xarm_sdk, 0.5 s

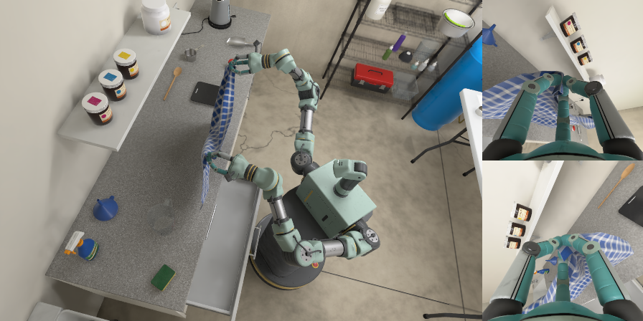R 150 -719 1389, 66 -64 -39, -29 27 -92, 0, tips 0 -6 146, 7 0 147, -8 6 146. L 472 -337 1389, 52 -85 -13, 6 -11 99, 0, tips 0 7 147, 9 -5 147, -6 -2 147. Camera 765 154 2348, -34 -38 -86, -84 53 10
right.set_servo_cartesian([150.3, -719.3, 1389.4, -113.1, -0.3, -133.7])
right.set_gripper_position(0)
right.move_thumb(0.0, -6.2, 146.4)
right.move_index(6.9, 0.3, 146.6)
right.move_middle(-8.1, 5.6, 146.3)
left.set_servo_cartesian([471.9, -337.5, 1389.3, 97.2, -0.2, 31.4])
left.set_gripper_position(0)
left.move_thumb(0.0, 6.7, 147.0)
left.move_index(8.8, -4.7, 147.4)
left.move_middle(-6.2, -1.6, 147.2)

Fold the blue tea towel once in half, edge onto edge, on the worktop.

right.set_servo_cartesian([128.4, -723.5, 1374.7, -114.5, -0.3, -139.5])
right.set_gripper_position(233)
right.move_thumb(0.0, 21.6, 125.7)
right.move_index(-27.5, -16.3, 114.5)
right.move_middle(24.7, -14.6, 116.1)
left.set_servo_cartesian([458.3, -326.7, 1373.5, 98.4, 0.1, 31.3])
left.set_gripper_position(255)
left.move_thumb(0.0, -22.8, 125.6)
left.move_index(-28.0, 16.4, 114.1)
left.move_middle(28.8, 16.5, 114.4)
